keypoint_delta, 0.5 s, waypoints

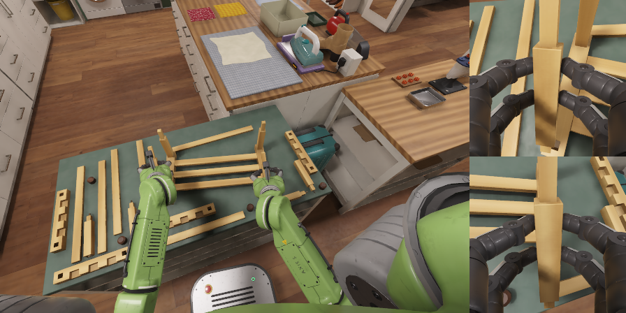R 112 652 347, 7 66 75, 98 -19 7, 18, tips 18 -16 146, 18 17 146, -18 17 145, -18 -17 146. L -287 656 376, -37 66 66, 92 14 37, 18, tips 19 17 146, 18 -17 145, -18 -17 145, -18 17 146. Base. Camera 804, 0 84 55, 100 0 0

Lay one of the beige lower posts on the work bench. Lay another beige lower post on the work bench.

R546526632521568386490575392t500524488i500467482m500468483r500533483 L358521606531571386558577399t500478490i500530484m500530484r500469483 B500500500
